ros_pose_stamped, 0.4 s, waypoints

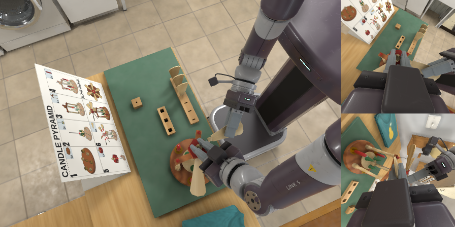R 404 145 262, 59 67 -45, 3 54 84, 7. L 509 154 298, 25 -73 -64, -94 -33 1, 17. Camera 610 260 932, -10 -33 -94, -92 39 -4
right_pose: {position: {x: 0.4040, y: 0.1446, z: 0.2619}, orientation: {x: 0.162, y: 0.837, z: 0.451, w: 0.264}}
right_gripper: {position: 0.0066}
left_pose: {position: {x: 0.5085, y: 0.1542, z: 0.2977}, orientation: {x: 0.740, y: -0.523, z: 0.343, w: 0.248}}
left_gripper: {position: 0.0166}

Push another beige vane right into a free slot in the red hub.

right_pose: {position: {x: 0.4083, y: 0.1527, z: 0.2639}, orientation: {x: 0.118, y: 0.848, z: 0.445, w: 0.264}}
right_gripper: {position: 0.0000}
left_pose: {position: {x: 0.5084, y: 0.1540, z: 0.2968}, orientation: {x: 0.741, y: -0.522, z: 0.342, w: 0.249}}
left_gripper: {position: 0.0001}
